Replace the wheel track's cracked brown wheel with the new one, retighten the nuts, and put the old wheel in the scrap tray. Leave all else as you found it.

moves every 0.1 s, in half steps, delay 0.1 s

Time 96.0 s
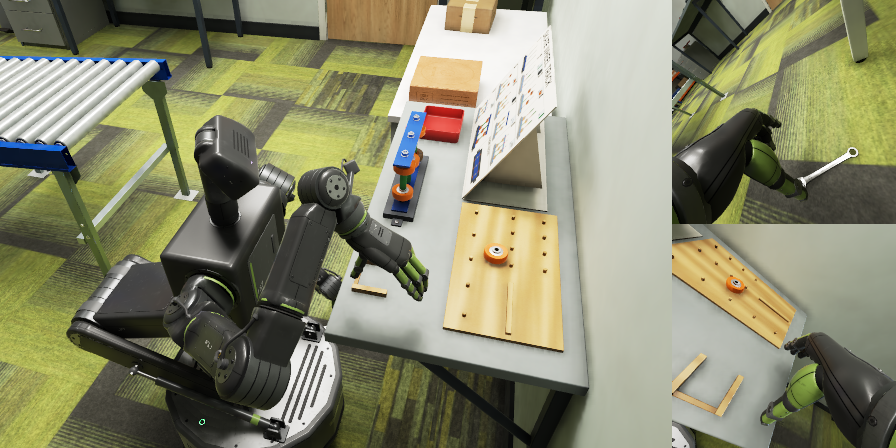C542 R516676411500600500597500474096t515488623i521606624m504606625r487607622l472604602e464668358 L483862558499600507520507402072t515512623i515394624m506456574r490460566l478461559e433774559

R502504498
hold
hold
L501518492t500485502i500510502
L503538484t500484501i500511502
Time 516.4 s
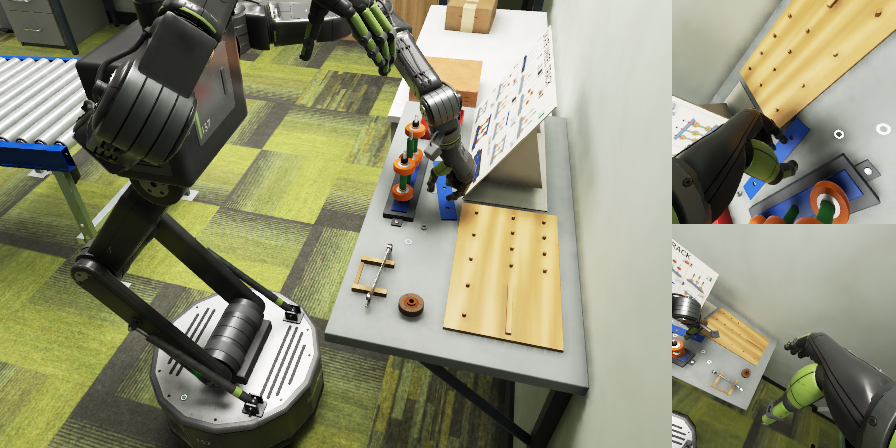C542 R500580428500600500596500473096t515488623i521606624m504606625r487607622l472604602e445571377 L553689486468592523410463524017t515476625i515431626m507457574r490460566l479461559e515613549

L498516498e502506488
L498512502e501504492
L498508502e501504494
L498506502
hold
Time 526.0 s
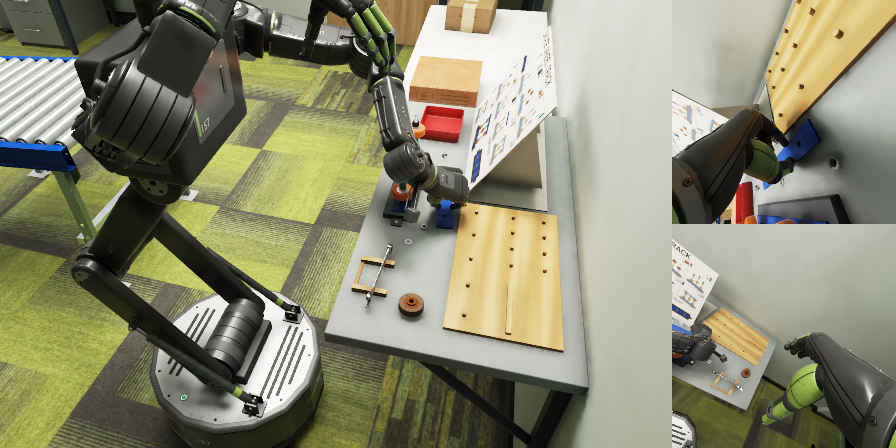C542 R500580428500600500596500473096t515488623i521606624m504606625r487607622l472604602e445570376 L556696484505586550401500510009t514471623i515437624m507457565r490459558l479460553e514626533

Lm499499498r500499498l500499499
hold
hold
Lm500499499r499499499l500500499
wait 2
L492502487500504500500
L488502472t501495499i501506499r500499500
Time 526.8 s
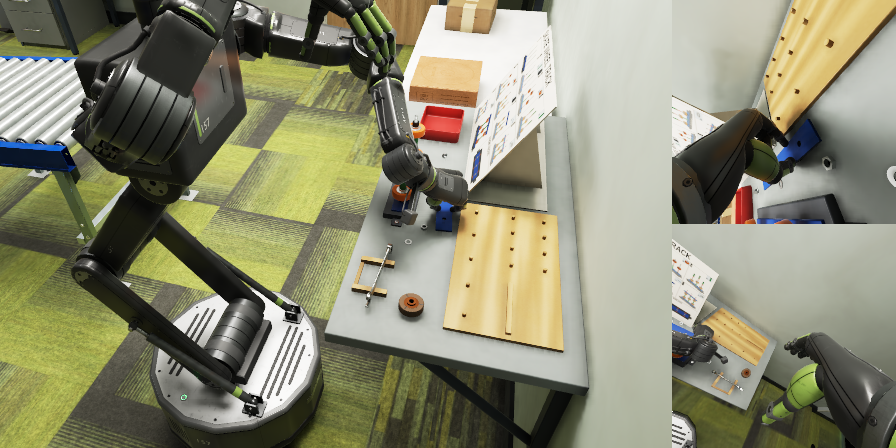C542 R500580428500600500596500473096t515488623i521606624m504606625r487607622l472604602e445570376 L555696482506586550401500512010t514471623i515437624m506455562r490458556l478458551e514626532

L487502466500504502500i501505499e497498471
L487502467500506502500
L487502467
L485502465500504500500
L485502465500504500500m500500501
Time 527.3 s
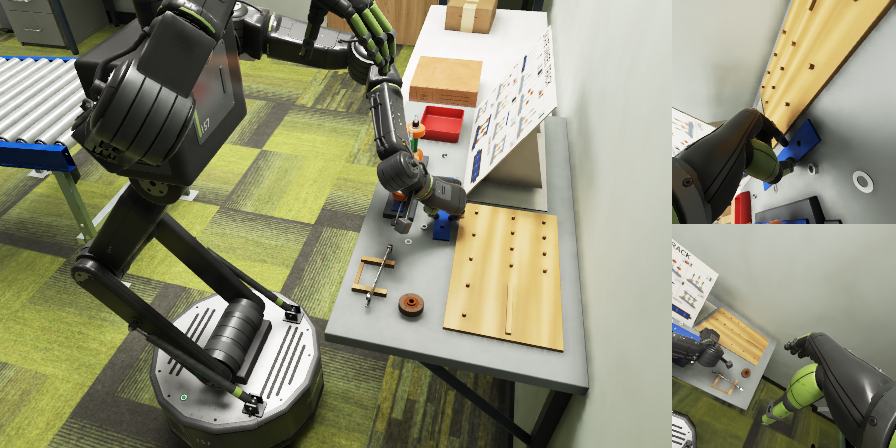C542 R500580428500600500596500473096t515488623i521606624m504606625r487607622l472604602e445570376 L553696474508586550401500516010t514471623i515437625m506455562r490457556l478459551e513626525

L486502463498506502500l501500501
L486502463498506502500t501496499
L485502465500504500500
L485502465500504500500
L485502465
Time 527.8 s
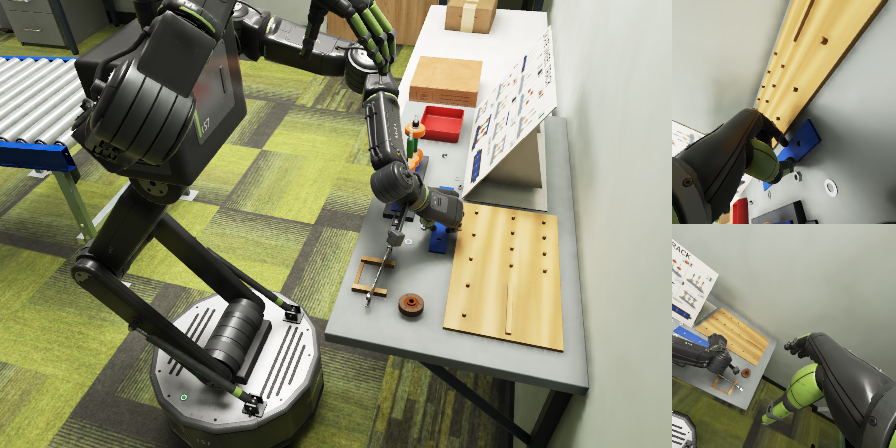C542 R500580428500600500596500473096t515488623i521606624m504606625r487607622l472604602e445570376 L550696464510586549402500520009t514471623i515437625m506455563r490457556l478458551e511627517

L485502467500504500500
L485502469
L487502469
L487502469498504502500e486520473
L485502469e485524479
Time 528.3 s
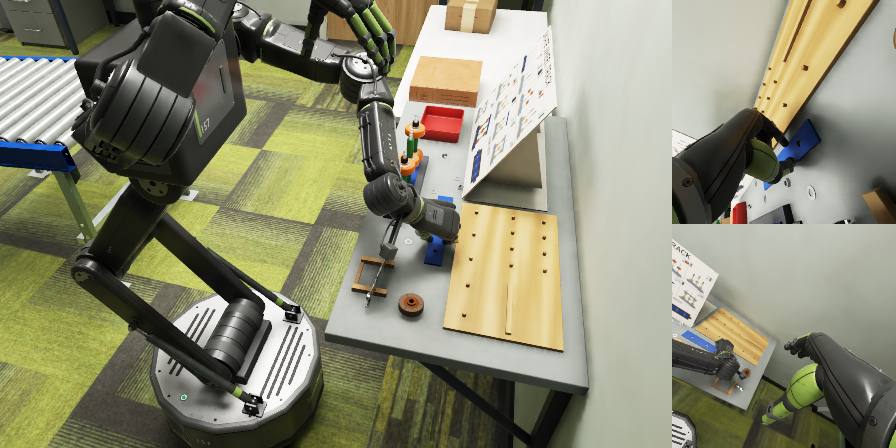C542 R500580428500600500596500473096t515488623i521606624m504606625r487607622l472604602e445570376 L547696455512586549402501522009t514471623i515437625m506455563r490457556l478458551e508629510

L486502471e482528477
L485502469500502500500e478530474
L484502471e480524476
L488502484500502500500e488514486
hold
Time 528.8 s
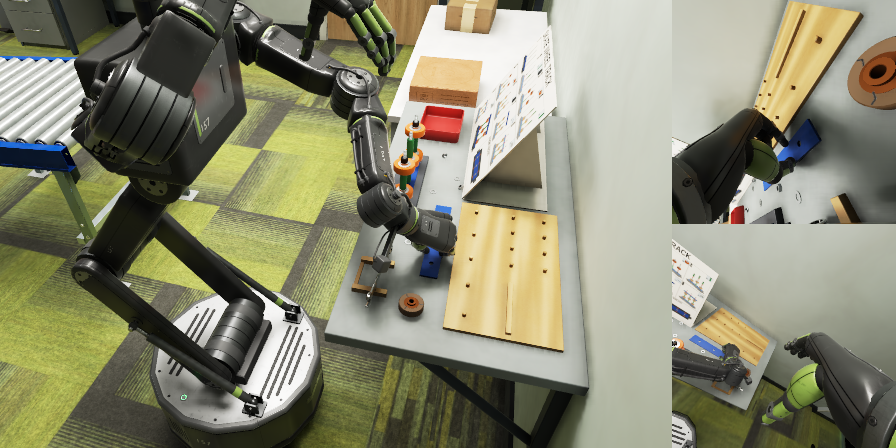C542 R500580428500600500596500473096t515488623i521606624m504606625r487607622l472604602e445570376 L544696447512586549403500524009t514471623i515437625m506455563r490457556l478458551e503635504

L498502502
Li501504499
hold
hold
L500498502500500500500
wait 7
Lm500500501r500501501
Lt501501500i500499500m500501503r500501502l500500501
Lt500508501i499491501m500501504r500502506l501502506
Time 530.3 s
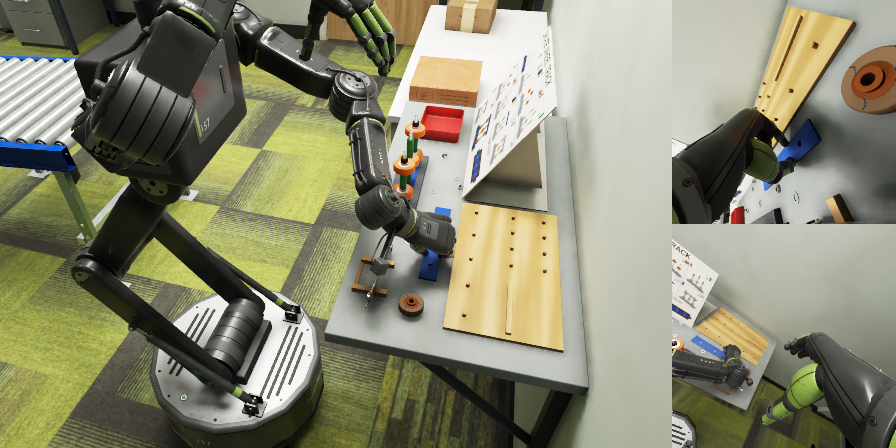C542 R500580428500600500596500473096t515488623i521606624m504606625r487607622l472604602e445570376 L544696446513586549403500525010t515471623i516437625m506455563r490457556l478458551e503635503

Lt500512501i499486501m500501509r500502508l501502507
Lt500513501i499486501
Lt501509500i500493500r500501504l500501503
Lt500503500m500500503
Ll500500501
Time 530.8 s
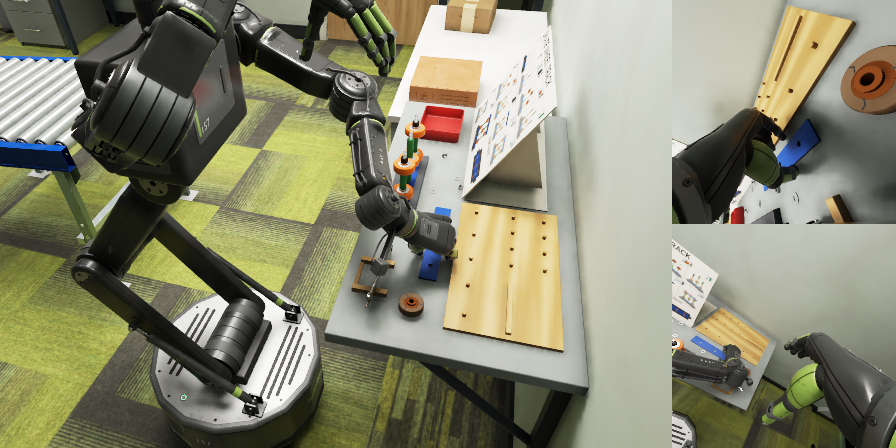C542 R500580428500600500596500473096t515488623i521606624m504606625r487607622l472604602e445570376 L544696446513586549403500525029t515484624i515423626m506457572r490460565l479461559e503635503

Lt500499500
hold
L499492504498500502500
L502476512485500504500
L504458525473502506500
L505454541458502507500
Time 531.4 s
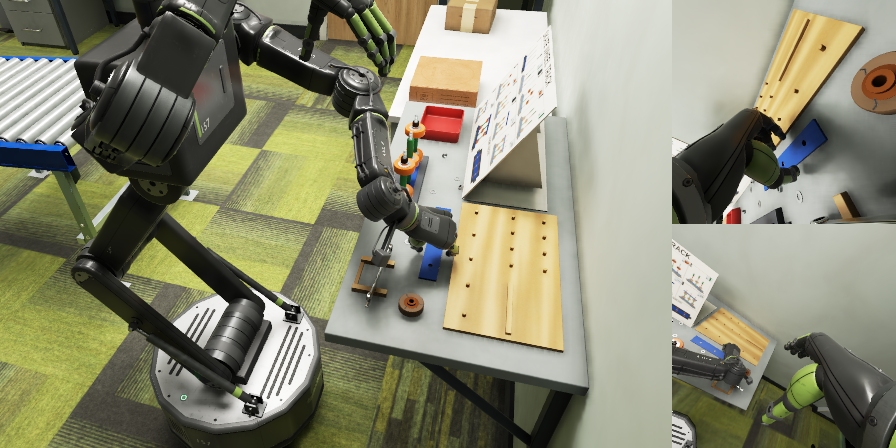C542 R500580428500600500596500473096t515488623i521606624m504606625r487607622l472604602e445570376 L544693447511590543403501525029t515484624i515423625m506457574r490460566l479461560e505635506

L508456550450504506500
L511458555446504505500
L511462546448504506500e506504623
L506476527469502505500
hold
